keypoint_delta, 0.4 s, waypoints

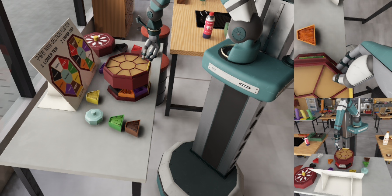R 17 642 1029, -46 80 -38, 64 60 49, 13, tips 16 29 125, 22 56 125, 4 58 125. Base. Camera 793, 2 67 75, 100 -3 0

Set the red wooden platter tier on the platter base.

R503515513509507505492492493t502526490i499487495m501489495 B500500500
